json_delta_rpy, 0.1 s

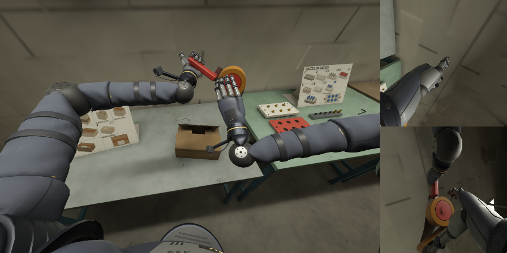R 559 -67 1226, 97 -17 -18, 25 56 79, 96, tips 15 -31 112, 21 124 112, 4 125 114, -13 125 110, -29 120 89. L 698 70 1356, 64 -34 68, -77 -28 58, 0, tips 67 -94 80, 22 -53 80, 5 -46 74, -12 -43 72, -29 -50 76. Base. Head 9 47. Camera 129 13 1512, 67 11 -73, 16 -99 0

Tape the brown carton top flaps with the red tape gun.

{"right": {"thumb": {"thumb_x": 16.5, "thumb_y": 11.5, "thumb_z": 4.0}, "index": {"index_x": 0.5, "index_y": 3.4, "index_z": -2.4}, "middle": {"middle_x": 0.0, "middle_y": 2.5, "middle_z": -0.5}, "ring": {"ring_x": -0.1, "ring_y": 1.3, "ring_z": -0.6}}}
